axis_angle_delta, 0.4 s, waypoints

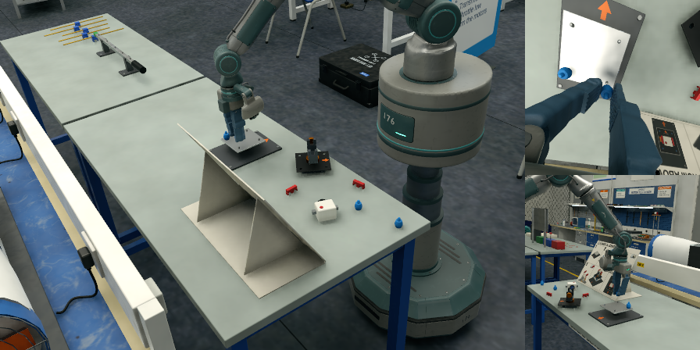R 605 -223 92, 0 4 -100, 0 100 4, 18. Base. Camera 1262 1044 915, -41 -72 -56, -83 55 -9

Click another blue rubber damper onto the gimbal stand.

position: 0.0 0.0 -1.0; gripper: 1.0
base: 0.0 0.0 0.0
